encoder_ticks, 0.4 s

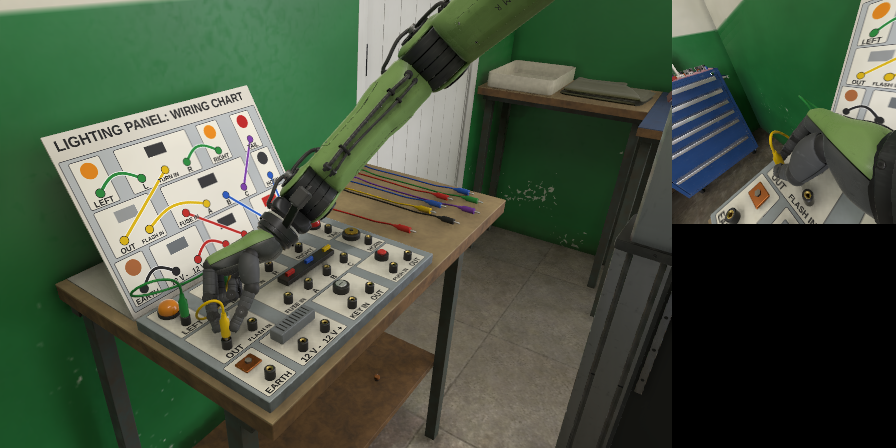R joints -29 50 74 7 115, 369 -499 878, 56 45 -69, 61 -79 -2, 1, tips 16 36 124, 16 58 126, 6 45 63, -10 43 56. Torso joints 856. Camera 708 -21 1332, -68 -57 -47, -64 77 1
1718,2615,2893,2127,3356,1,16,36,124,16,58,126,6,45,63,-10,43,56,856

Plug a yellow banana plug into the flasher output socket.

1735,2592,2871,2127,3341,0,16,55,117,19,39,118,6,45,63,-10,43,56,855
